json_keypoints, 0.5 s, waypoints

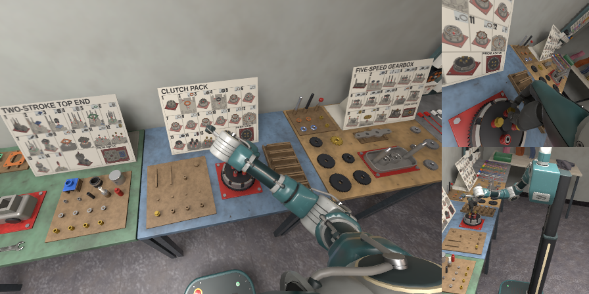R 505 -179 903, 1 -1 -100, 47 -88 1, 1, tips 16 35 124, 17 57 125, 7 45 63, -10 43 56, -22 42 51. Base. Head -11 53. Camera 126 -18 1527, 59 -11 -80, -19 -98 0
{"arm": {"points": [504.6, -177.7, 1023.1, 500.2, -169.1, 903.0, 510.2, -188.0, 903.2], "thumb": [15.5, 35.0, 124.0], "index": [16.6, 57.4, 125.5], "middle": [6.5, 45.4, 62.6], "ring": [-10.0, 43.2, 56.2], "little": [-22.0, 42.0, 51.2]}, "base": [0.0, 0.0, 0.000], "head": [-0.192, 0.924]}

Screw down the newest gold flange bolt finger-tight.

{"arm": {"points": [504.7, -179.3, 1025.1, 492.8, -174.0, 905.0, 517.2, -185.1, 905.1], "thumb": [15.4, 30.9, 124.3], "index": [16.3, 61.6, 125.5], "middle": [6.5, 45.0, 62.9], "ring": [-10.2, 42.6, 55.7], "little": [-21.6, 42.0, 51.3]}}
